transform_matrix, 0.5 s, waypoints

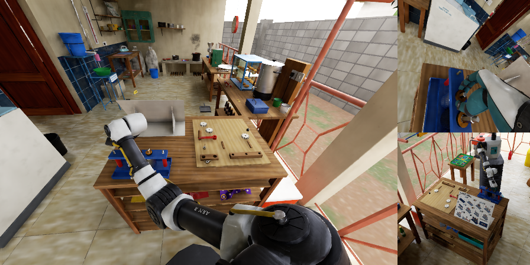R 653 -99 942, 0 0 -100, 93 37 0, 24, tips 16 26 124, 24 65 125, 6 65 125, -10 43 56, -22 42 51. Base. Head -40 36. Camera 87 -59 1432, 59 -52 -62, -64 -76 4
matrix: -0.370 0.929 0.003 0.653 0.929 0.370 0.002 -0.099 0.001 0.003 -1.000 0.942; gripper: 0.024; thumb: 0.016 0.026 0.124; index: 0.024 0.065 0.125; middle: 0.006 0.065 0.125; ring: -0.010 0.043 0.056; little: -0.022 0.042 0.051
base: 0.000 0.000 0.000
head: -0.700 0.620

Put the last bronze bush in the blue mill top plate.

matrix: -0.370 0.929 0.002 0.653 0.929 0.370 0.002 -0.099 0.001 0.003 -1.000 0.943; gripper: 0.037; thumb: 0.016 0.019 0.125; index: 0.024 0.074 0.126; middle: 0.006 0.074 0.126; ring: -0.010 0.042 0.058; little: -0.022 0.041 0.052
